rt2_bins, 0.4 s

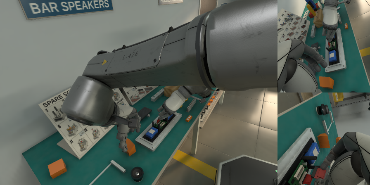R 577 201 91, 63 -8 -77, 16 99 2, 9, tips 16 33 134, 17 69 135, 7 47 74, -11 44 66. L 566 486 218, 0 0 -100, -20 98 0, 66, tips 12 -10 134, 26 -92 135, 7 -92 135, -11 -44 71. Base. Camera 347 744 565, 48 -73 -49, -86 -49 -11

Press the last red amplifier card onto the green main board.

0 127 128 128 123 99 128 255 128 128 128 128 128 128 128 128 128 128 128 128 128 128 128 128 128 128 92 128 128 128 128 128 128 128 128 128 128 128 128 128 128 128
